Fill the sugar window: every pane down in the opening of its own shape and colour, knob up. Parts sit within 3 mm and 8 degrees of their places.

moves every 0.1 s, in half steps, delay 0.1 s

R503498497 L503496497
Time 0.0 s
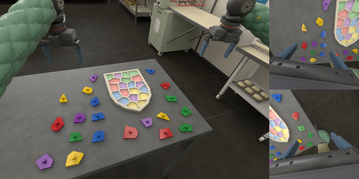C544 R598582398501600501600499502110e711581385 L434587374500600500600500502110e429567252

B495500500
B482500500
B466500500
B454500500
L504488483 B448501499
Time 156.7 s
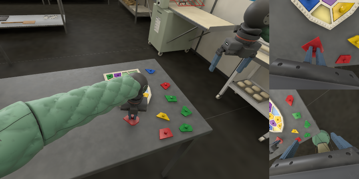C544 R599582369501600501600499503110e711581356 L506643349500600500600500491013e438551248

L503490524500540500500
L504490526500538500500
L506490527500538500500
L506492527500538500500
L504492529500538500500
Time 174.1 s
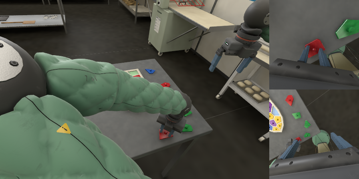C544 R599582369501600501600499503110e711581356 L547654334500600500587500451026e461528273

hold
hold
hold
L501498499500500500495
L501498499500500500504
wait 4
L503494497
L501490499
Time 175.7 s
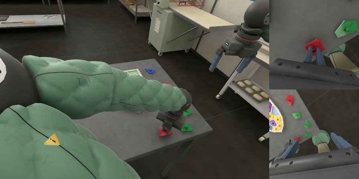C544 R599582369501600501600499503110e711581356 L544648337500600500584500446013e458530269

L458474546500534500500
L450478553500538500500
L450480553501538501500
L452482554501536501500
L452482554501536501500
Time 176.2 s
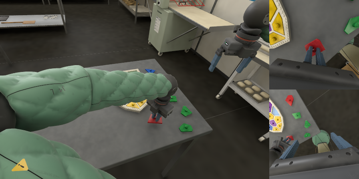C544 R599582369501600501600499503110e711581356 L531643351501600500562499422013e451538266

L452484554501536501500
L450486558501538501500
L449488557500538500500
L447490555500538500500
L448492552501536501500
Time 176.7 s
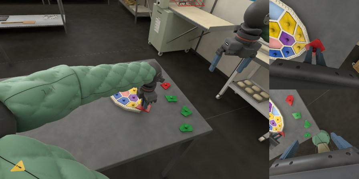C544 R599582369501600501600499503110e711581356 L518640366501600499532499405013e447545268

L449492551501536501500
L449490554501536501500
L447492558501536501500
L444496561501536501500
L443498562500536500500
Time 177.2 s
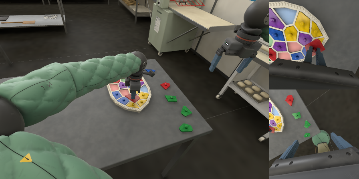C544 R599582369501600501600499503110e712581356 L504639381500600499500499400013e446550273

L441498563500536500500
L443500565503534500500
L440502567503534500500
L437504570501532501500
L438508566501528501500
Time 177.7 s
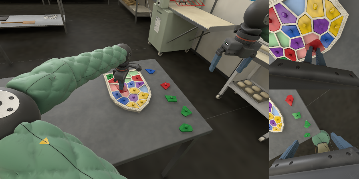C544 R599582369501600501600499503110e712581356 L487641400500600499469499405013e448555282

L449514557501524501500
L461520540501516501500
L475524526501510501500
L490524509
L497520500
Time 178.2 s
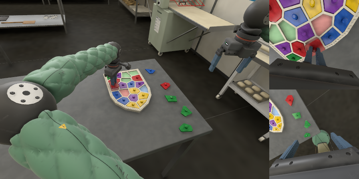C544 R599582369501600501600499503110e712581356 L477647409500600499456499410013e450559288

L502510496
hold
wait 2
L503496497
L504498499
L504502499
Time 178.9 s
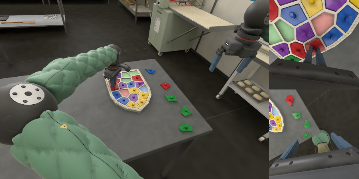C544 R599582369501600501600499503110e712581356 L478649409500600500456500410013e450559289

L504502499
L503502497
L503500497
L503500497
L501500499
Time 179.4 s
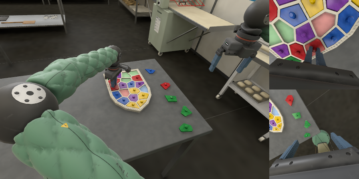C544 R599582369501600501600499503110e712581356 L478650410500600500456500410013e450560289

L501502499
L501502499
L503500497
L503498497
L502498496
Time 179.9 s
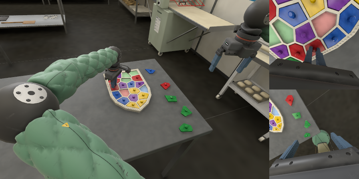C544 R599582369501600501600499503110e712581356 L478652410500600500456500410013e450560290

hold
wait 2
L501496499500500500514
L501496499500500500507
hold
hold
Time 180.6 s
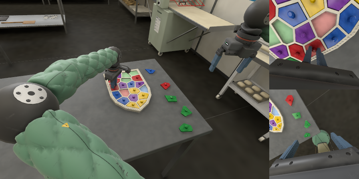C544 R599582369501600501600499503110e712581356 L478652410500600500456500410027e450560290

hold
hold
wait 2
L503488497
L503476497
L501464499
